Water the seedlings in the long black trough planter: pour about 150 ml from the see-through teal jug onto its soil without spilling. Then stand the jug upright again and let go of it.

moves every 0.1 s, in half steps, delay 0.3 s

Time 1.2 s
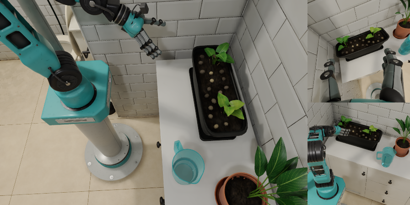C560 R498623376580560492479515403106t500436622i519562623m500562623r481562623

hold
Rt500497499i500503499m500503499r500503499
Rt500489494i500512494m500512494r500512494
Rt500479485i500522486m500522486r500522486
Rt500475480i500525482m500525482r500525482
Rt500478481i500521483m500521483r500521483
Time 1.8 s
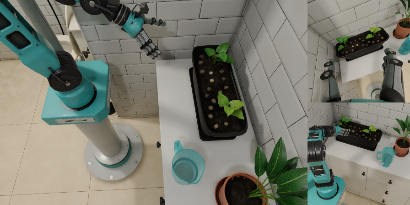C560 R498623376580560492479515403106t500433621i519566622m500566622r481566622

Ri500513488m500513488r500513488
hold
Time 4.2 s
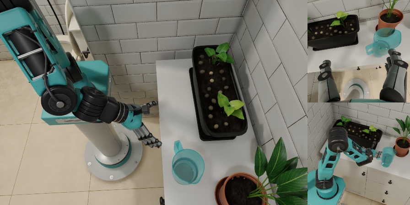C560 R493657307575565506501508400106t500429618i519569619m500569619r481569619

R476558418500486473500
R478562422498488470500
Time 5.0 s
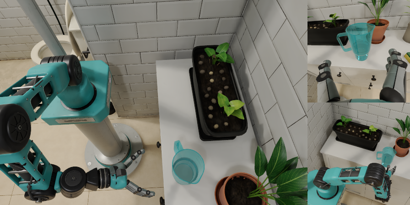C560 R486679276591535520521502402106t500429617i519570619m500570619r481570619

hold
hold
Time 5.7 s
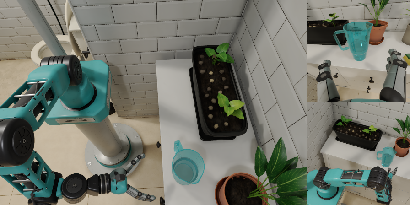C560 R487683275592532520521501402106t500429617i519570619m500570619r481570619

R540564513501504497500
R548562514501504497500
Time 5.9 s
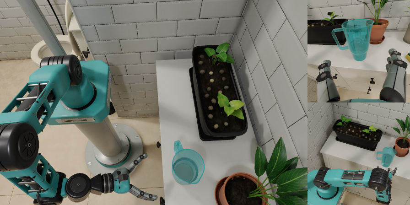C560 R489687276593531519520500402106t500429617i519570619m500570619r481570619

R552556514500504496500
R557546514500504496500
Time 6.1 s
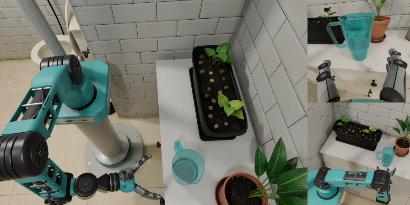C560 R494694278594530518519500402106t500429617i519570619m500570619r481570619

R558538513
R557528511499502498500
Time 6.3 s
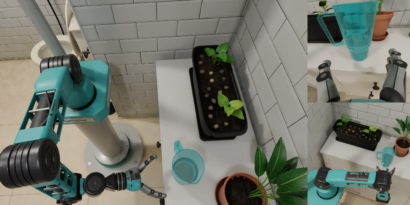C560 R499701279594529517518501402106t500429617i519570619m500570619r481570619

R555516510
R549508508
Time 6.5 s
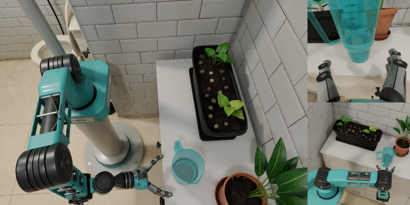C560 R505706281595527516516500401106t500429617i519570619m500570619r481570619

R542504508
R530502505
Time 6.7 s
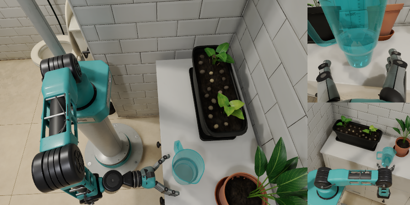C560 R512709282595527516516500401106t500429617i519570619m500570619r481570619

R517500502502500499500
R509500500
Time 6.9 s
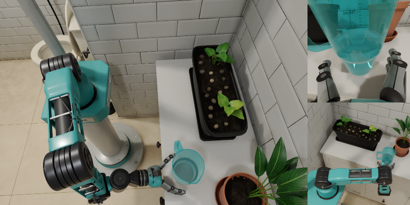C560 R517709283595526515516500401106t500429617i519570619m500570619r481570619

hold
hold
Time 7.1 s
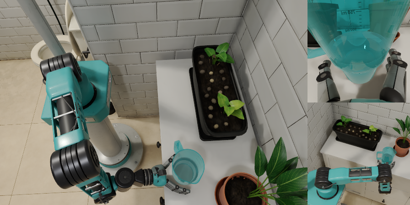C560 R520709283595526515516500401106t500429617i519570619m500570619r481570619

hold
Rt500501501i500495503m500495503r500495503
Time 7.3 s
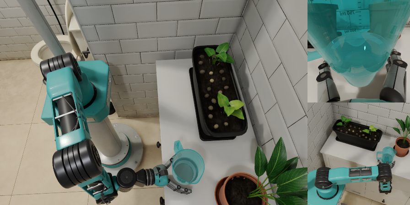C560 R521709283595526516516500401106t500429617i519570619m500570619r481570619

Rt500502502i500494504m500494504r500494504
Rt500503502i500493503m500493503r500493503
Rt500505503i500492502m500492502r500492502
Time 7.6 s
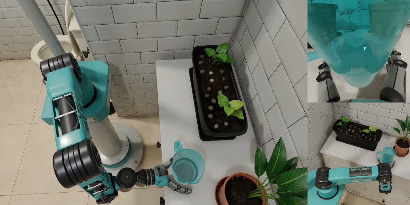C560 R521709283595526516516500401106t500429617i519569620m500569620r481569620

Rt500506503i500493501m500493501r500493501
Ri500495500m500495500r500495500
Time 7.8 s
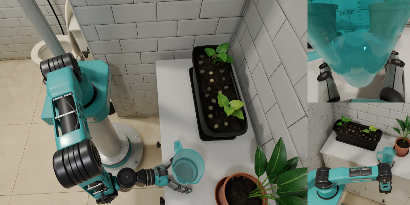C560 R521709283595526516516500401106t500430618i519565622m500565622r481565622

Rt500504502i500496500m500496500r500496500
Rt500504501i500496500m500496500r500496500
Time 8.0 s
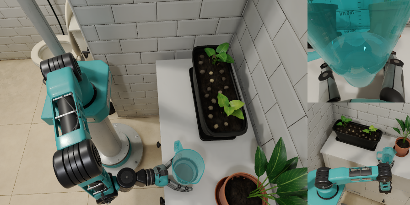C560 R521709283595526516516500401106t500433620i519560623m500560623r481560623

Rt500504501i500496500m500496500r500496500
Rt500505500i500496500m500496500r500496500
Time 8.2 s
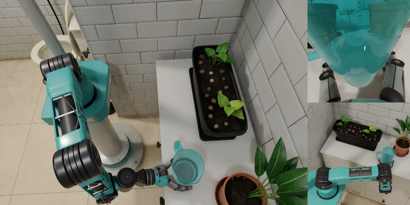C560 R521709283595526516516500401106t500435621i519557623m500557623r481557623

Rt500505500i500496500m500496500r500496500
Rt500505500i500496500m500496500r500496500
Rt500505500i500496500m500496500r500496500
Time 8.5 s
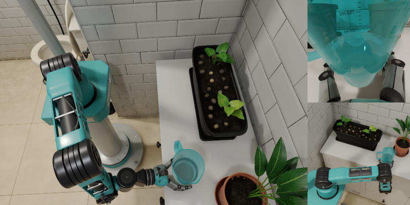C560 R521709283595526516516500401096t500441622i519552624m500552624r481552624

Rt500505500i500496500m500496500r500496500
Rt500505500i500496500m500496500r500496500
Rt500504500i500496500m500496500r500496500
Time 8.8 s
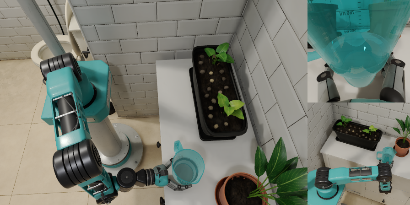C560 R521709283595526516516500401092t500443622i519550623m500550623r481550623

Rt500504500i500501500m500496500r500496500
Rt500504500m500501500r500496500
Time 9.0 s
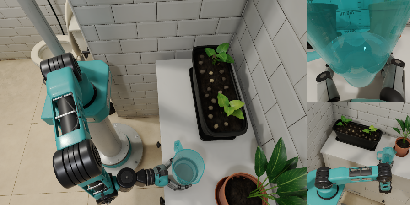C560 R521709283595526516516500401087t500446622i519548623m500548623r481547623

Rt500504500r500496500
Rr500501500
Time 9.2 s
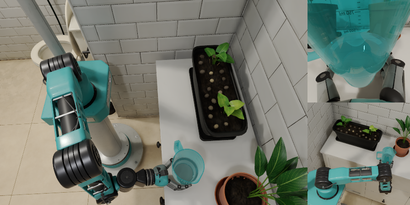C560 R521709283595526516516500401083t500448622i519547623m500546623r481546623

Rt500510500i500495500m500494500r500495500
Rt500521500i500488501m500487500r500488500
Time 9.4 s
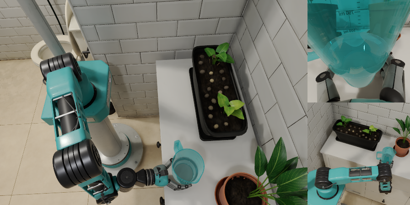C560 R521709283595526516516500401082t500450622i519549623m500547623r481545623

R500500500t500530498i500484501m500483500r500482500
hold
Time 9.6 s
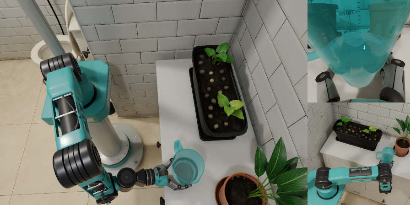C560 R521709283595526516516500401081t500451622i519548623m500547623r481546623

Rt500530497i500485500m500482500r500481500
Rr500481499
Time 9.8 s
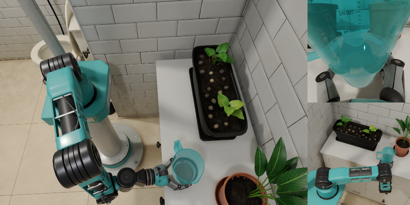C560 R521709283595526516516500401078t500453622i519546624m500545623r481544623

hold
hold
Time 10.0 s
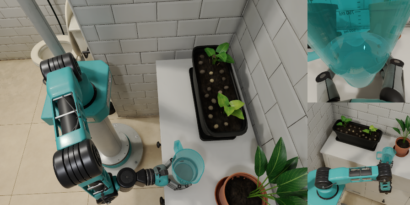C560 R521709283595526516516500401078t500453622i519545624m500545623r481544623

R500490500
R498476501
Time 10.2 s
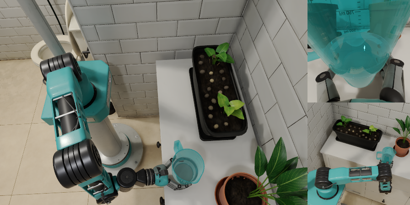C560 R521709283595526516516500401077t500453622i519545624m500545623r481544623

R500454504
R500432509500498500500
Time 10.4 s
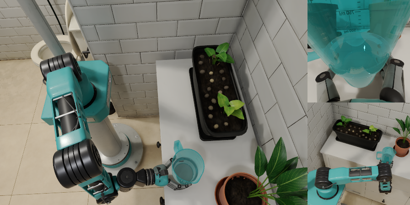C560 R521709283595526516516500401077t500453622i519545624m500545623r481544623

R499416523503494501500
R499410537503492501500
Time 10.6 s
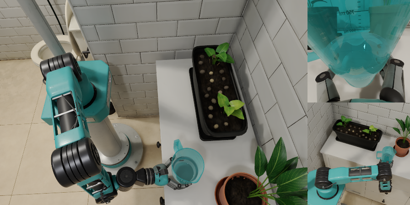C560 R520704284595526515516500401077t500453622i519545624m500545623r481544623

R500414552505488502500
R499422564506486503500
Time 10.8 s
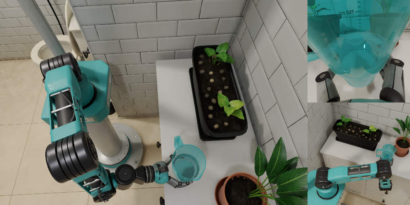C560 R520696286595526517518501402077t500453622i519545624m500545623r481544623

R498434575508484503500
R497444582511482503500
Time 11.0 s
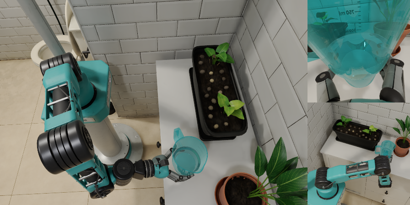C560 R520686292594527522522503402077t500453622i519545624m500545623r481544623

R498452589512480505500
R498460591510480506500
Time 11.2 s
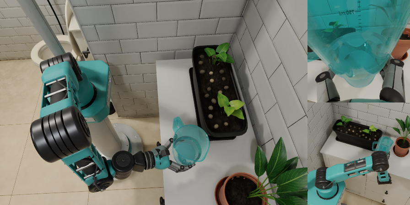C560 R520679300592527528527506404077t500453622i519545624m500545623r481544623

R498468596511480508500
R498474596513480507500
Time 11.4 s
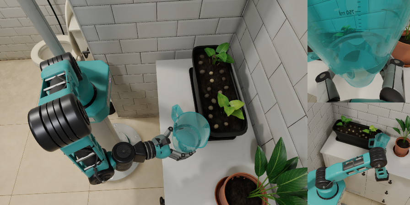C560 R520674310589528535534511406077t500453622i519545624m500545623r481544623

R499478598514478509500
R499482598512480510500
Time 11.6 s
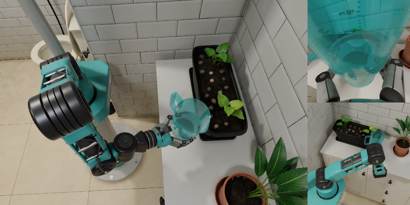C560 R519670320586529543540515410077t500453622i519545624m500545623r481544623

R499486599513480511500
R501490598515480512500
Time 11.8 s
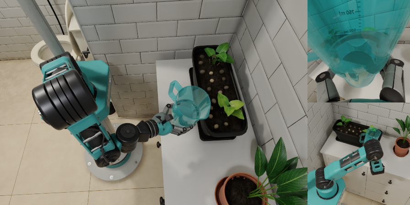C560 R519668331581529551547521414077t500453622i519546624m500545623r481544623

R501494598515482515500
R501498598515482515500
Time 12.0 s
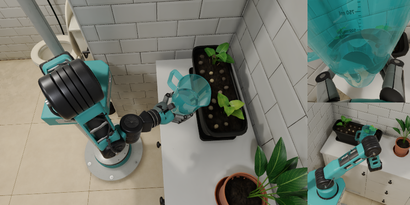C560 R519667342576530558552527419077t500453622i519546624m500545623r481544623

R504502599515482517500
R506506598517484520500
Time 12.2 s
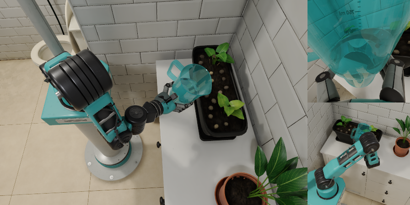C560 R519666354570530565555535424077t500453622i519546624m500545623r481544623

R505510597516484523500
R505512592517486525500
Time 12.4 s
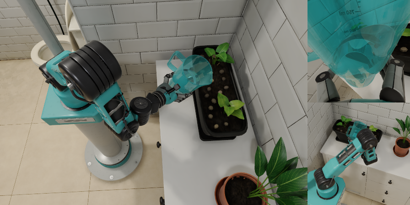C560 R520667365563531571558543431077t500453622i519546624m500545623r481544623

R502514582519488528500
R499516568519490528500
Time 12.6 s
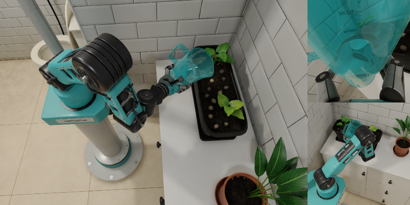C560 R520668376556531577557553437077t500453622i519546624m500545623r481544623

R500516547518492527500
R498514530515496524500
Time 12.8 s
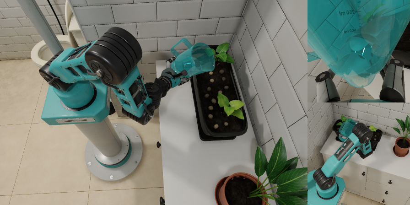C560 R520669385549531582554563444077t500453622i519546624m500545623r481544623

R497510515511498517500t500531496i500483499m500481499
R497506506507500510500
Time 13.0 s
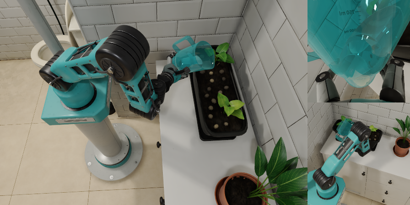C560 R520672391543530585548572451077t500453622i519546624m500545623r481544623

R498500501503500505500
hold
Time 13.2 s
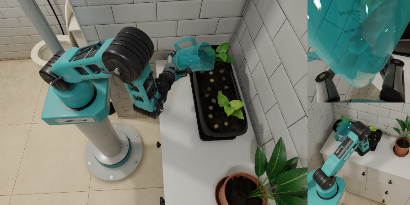C560 R520673393540529587543578454077t500453622i519546623m500545623r481544623

hold
hold
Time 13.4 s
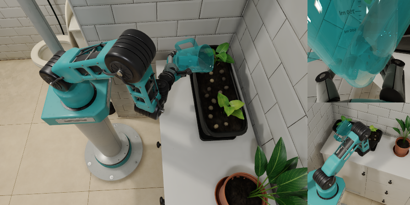C560 R519673393539529587541580455077t500454622i519546623m500546623r481545623

hold
hold
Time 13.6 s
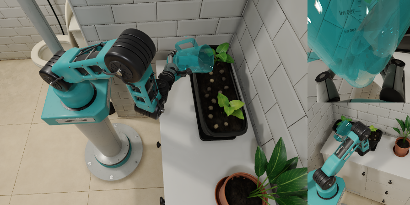C560 R519673393539529587541580455077t500454622i519546623m500546623r481545623

hold
hold
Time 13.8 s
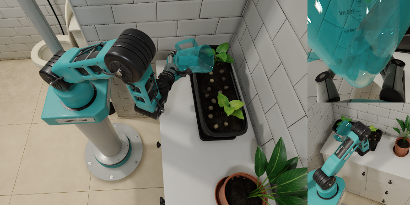C560 R519673393539529587541580455077t500454622i519546623m500546623r481545623

hold
hold
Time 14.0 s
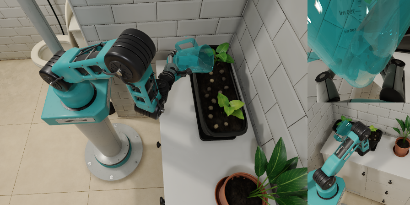C560 R519673393539529587541579455077t500454622i519546623m500546623r481545623

hold
hold
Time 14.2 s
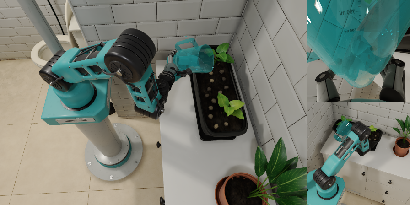C560 R519673393539529587541579455077t500454622i519546623m500546623r481545623

hold
hold
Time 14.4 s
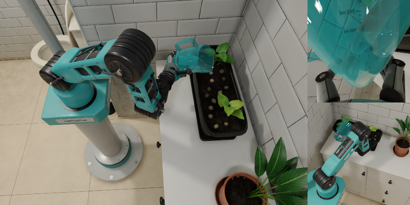C560 R519673393539529587541579455077t500454622i519546623m500546623r481545623

hold
R498502501502500504500
